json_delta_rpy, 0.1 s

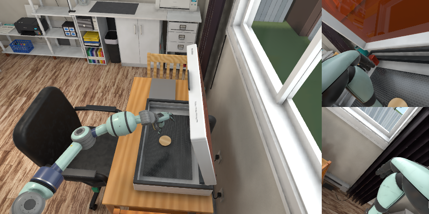R 454 9 625, 0 0 -100, 100 0 0, 96, tips 15 -12 123, 21 106 124, 4 106 125, -13 107 122. L 547 759 237, 18 9 -98, -64 -74 -19, 96, tips 15 12 123, 21 -106 124, 4 -107 125, -12 -107 122. Camera 540 50 1173, -3 68 -74, 100 7 3

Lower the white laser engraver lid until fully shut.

{"left": {"position": {"x": 0.3, "y": -6.9, "z": 15.3}, "rotation": {"roll": 1.4, "pitch": -2.6, "yaw": -2.3}}}
